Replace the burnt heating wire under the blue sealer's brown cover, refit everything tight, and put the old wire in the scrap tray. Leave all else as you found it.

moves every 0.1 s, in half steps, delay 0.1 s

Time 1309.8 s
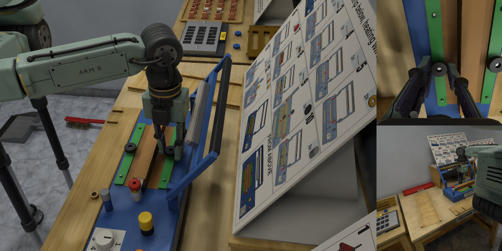C540 R484645401501600499403501524026e396590384

R500500500500500500500
hold
hold
hold
R500500502500500500507
hold
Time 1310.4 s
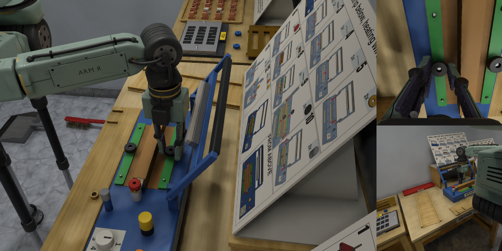C540 R484645401501600499403501524026e395591384

hold
hold
hold
R500500502502478500500
R501498504502448500500
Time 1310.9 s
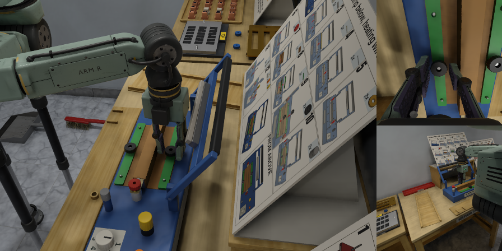C540 R484645402501600499402501521033e395591384

R502500502502430500500e505514497
R500500500500422500500
R500500500500416500500
R500502500500412502500e507518497
R500500500500412500500
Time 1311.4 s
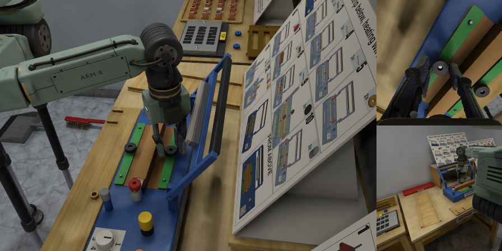C540 R484645402500600501412501452033e396595383

R500498500500412500500e504514499
R502500500500414500500
R502500500498416500500e504512499
R502500500500422498500
R502500500500430498500e502510498
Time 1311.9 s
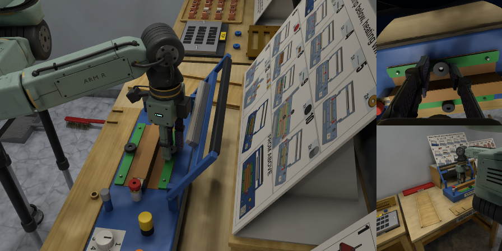C540 R484645402500600500474500403033e398599383

R502500500500452500500
hold
hold
R500500502500500500489
hold
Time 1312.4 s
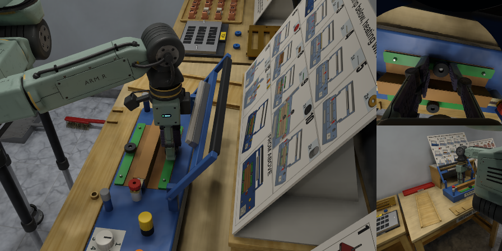C540 R484645402500600500502500400033e398601383

hold
hold
hold
hold
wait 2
R500500508502530500500
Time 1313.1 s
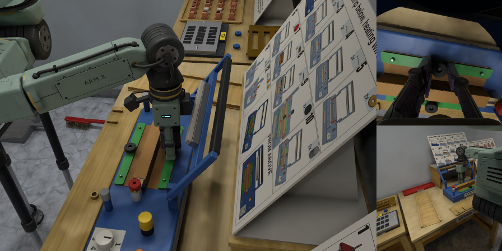C540 R484645401500600500502500400026e398601383

R500500508502560500500
R500500508502574500500e496486501
R498500508502582498500
R498500508502588498500
R500500508502588500500e497482503
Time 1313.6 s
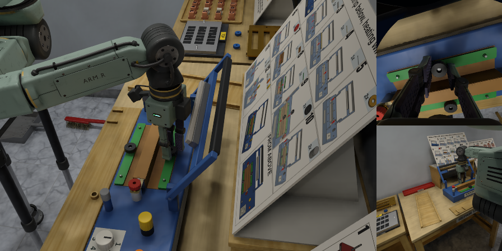C540 R484645401500600499452500412026e397599383

R500500508502592500500
R500500508502590500500
R501500506502586498500e495482503
R501500506502584498500
R499500506502580498500
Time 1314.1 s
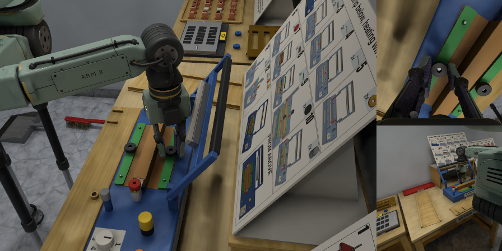C540 R484645401500600499403500476026e396594384

R499500506502568498500e495484503
R499500506502540500500
R499500506502516500500
hold
hold
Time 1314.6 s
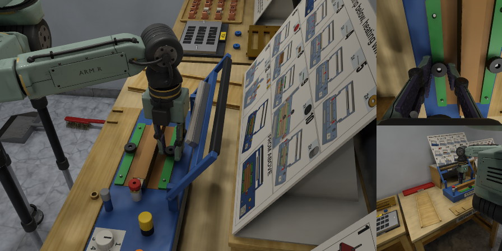C540 R484645401500600499403501524026e396591384

R500500500500500500500
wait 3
R500500500500500500514
R500500500500500500507
hold
hold
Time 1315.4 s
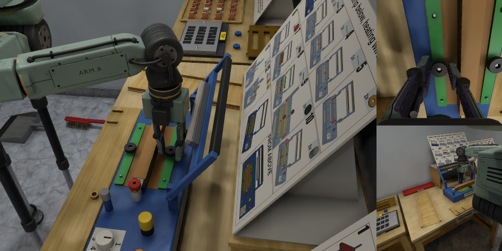C540 R484645401500600499403501523033e396591384

R500500502502490500500
R499500506502464500500
R501502506500440500500
R501502504500426500500e503514497
R500500500500420500500
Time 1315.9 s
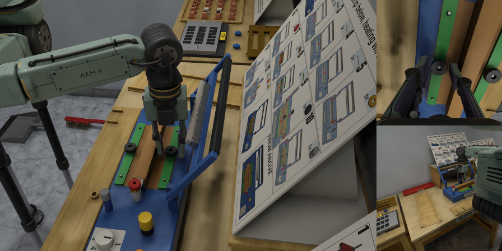C540 R484646402500600500400500491033e396593384

R500500500500414500500
R500502500500412500500e505518497
R500500500500410500500
R500500498500414500500e504512499
R502500500500414500500
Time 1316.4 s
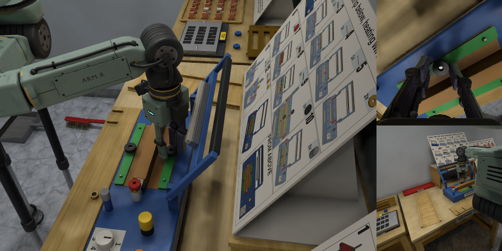C540 R484646402500600501439501421033e397598383

R502500500500418500500
R500500502500424500500e504510499
R500500502500440500500
R500500502500468500500
hold
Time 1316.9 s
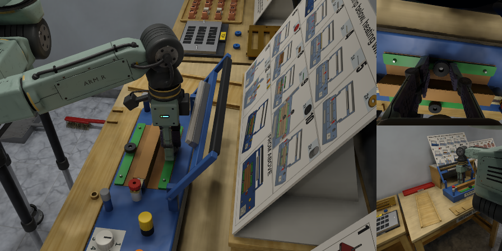C540 R484646402500600500500500400033e398601382

hold
R502500502500502500489
hold
hold
hold
hold
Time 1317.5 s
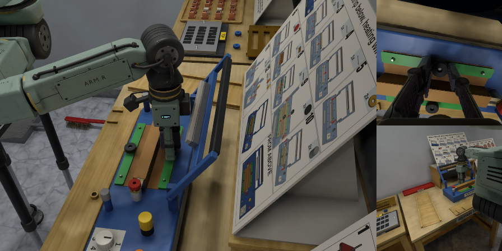C540 R484646401500600500502500400026e398601382

hold
R500500508502528500500
R500500510502558500500e498490502
R500500508502574498500
R500498508502582498500e496486501
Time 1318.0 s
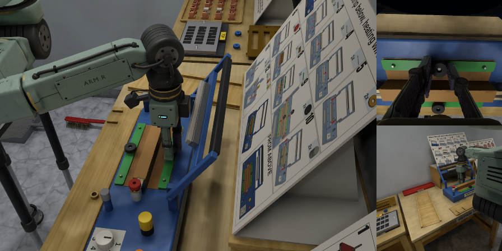C540 R484646401500600500480499402026e398600383

R500500508502586500500
R500500508502590500500e497482503
R500500508502592498500
R500500508502590498500
R500500508502588500500e497482503
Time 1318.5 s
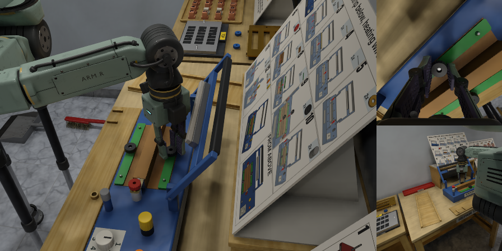C540 R484646401500600499416500446026e396596383

R502502509502584500500
R500502508502580498500
R500502508502568498500e495484503
R500502508502542500500
R500502508502516500500
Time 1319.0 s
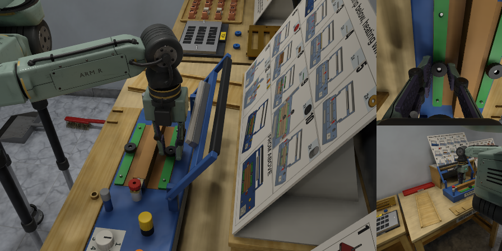C540 R484646401501600499401501517026e396592384

hold
hold
R500500500500500500500
hold
hold
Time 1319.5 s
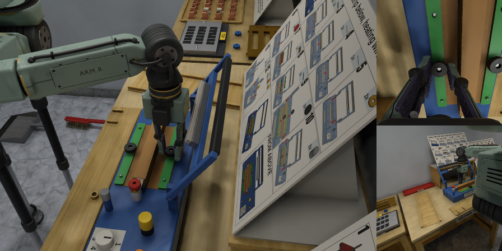C540 R484646401500600499403501523026e396591384

hold
R500500502500500500514
R500500502500500500508
hold
hold
R500500500502490500500
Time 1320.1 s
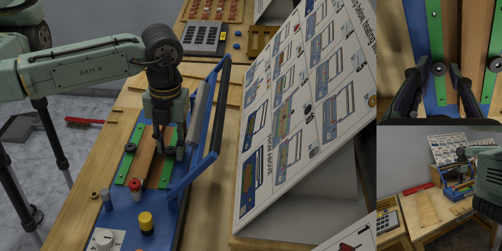C540 R484646402500600499403501523034e396591384

R502500502502464500500
R501500504502440500500
R501500504500424500500e503516497
R500500500500420500500
R498500498500416500500e501516496
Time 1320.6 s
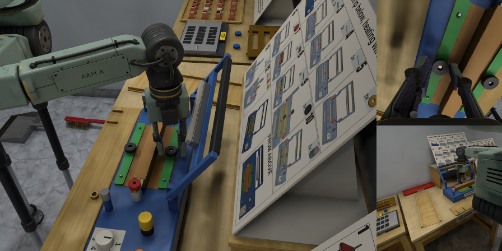C540 R485646402500600500403500475034e396594384

R498500498500414500500
R500500500500412500500e504514499
R502502500500410500500
R502500498500414500500
R500500500500420500500e504510499
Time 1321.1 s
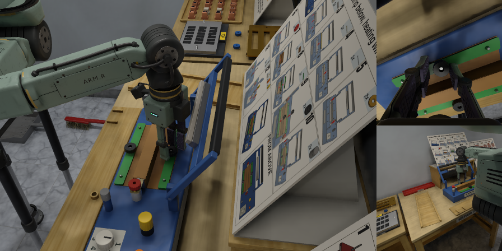C540 R485646402500600501453501411034e397599383

R500500502500426500500
R502500500500440500500
R502500500500468500500
hold
hold
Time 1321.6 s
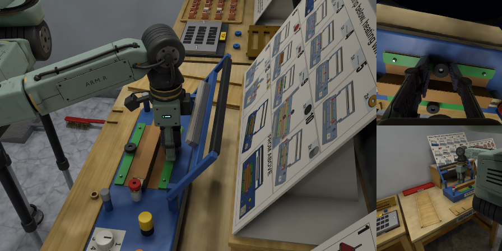C540 R485646402499600500502500400034e398602383

R502500502500500500489
hold
hold
hold
hold
hold
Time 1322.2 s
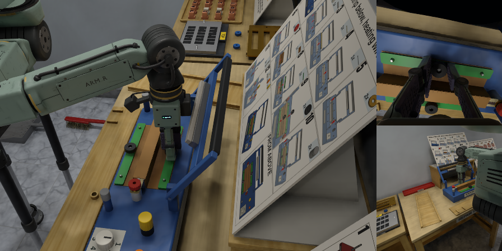C540 R485646401499600500502500400026e398602383

R500500508502528498500e496490501
R500500510502560498500
R500500510502574500500
R500500510502580500500
R500500510502588498500e496484501
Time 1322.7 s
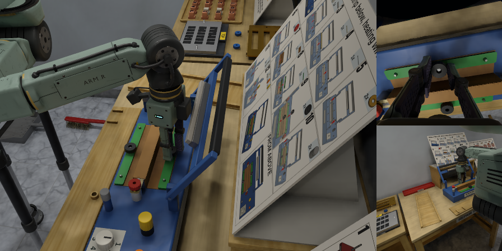C540 R485646401500600499460499408026e398600383

R499500512502590498500
R499500512502588500500e497482503
R499500512504588501500
R499500512504588499500e497482503
R500500510502584498500
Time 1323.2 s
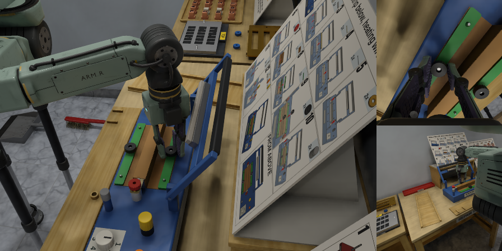C540 R484646402500600499405500469026e396596383

R500502508502578498500
R499502506502570500500e497486503
R499502506502544500500
hold
hold
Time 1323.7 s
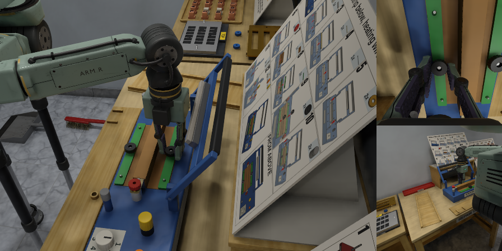C540 R485646402501600499403501524026e396592384

R500500500500500500500
hold
hold
hold
R500500500500500500508
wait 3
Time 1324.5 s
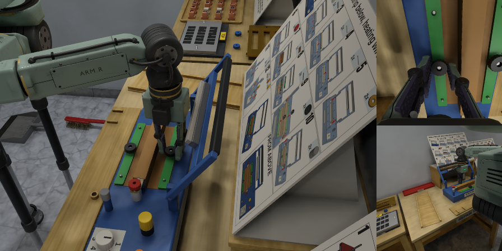C540 R485646402501600499403501524030e396592384

R500500500500498500500
R498500502502476500500
R495498503502450500500
R496500501500432500500e499514496
R497502497500422500500
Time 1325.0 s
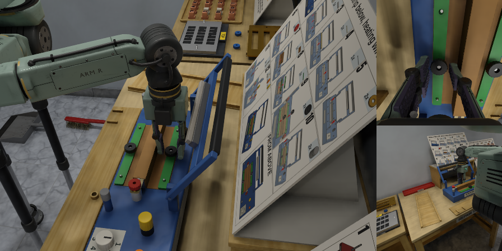C540 R484646402501600500400501505033e396594384

R497502495500416502500
R498502498500412502500e504516499
R500500500500410500500
R500498500500412500500
R500500498500412500500e505514497
